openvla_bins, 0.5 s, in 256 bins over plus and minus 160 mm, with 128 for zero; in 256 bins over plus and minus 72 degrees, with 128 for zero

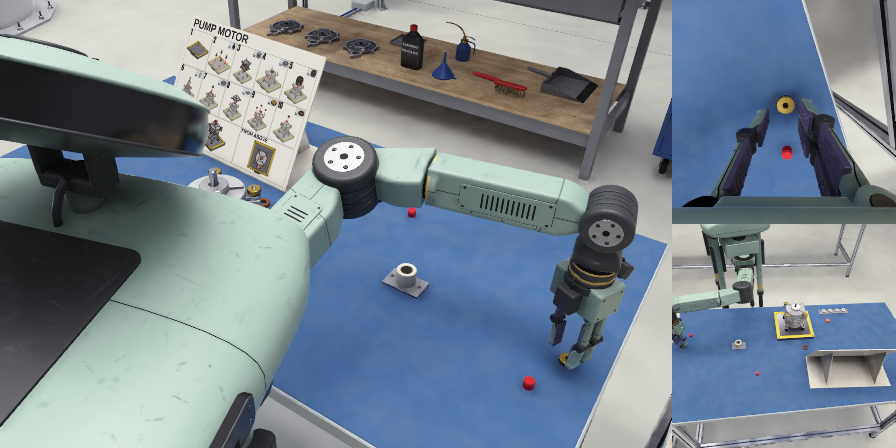R 360 187 986, 1 79 61, 50 53 -69, 36. Base. Camera 796, 0 -79 -61

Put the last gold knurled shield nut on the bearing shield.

129 142 138 128 128 128 76 128 128 128
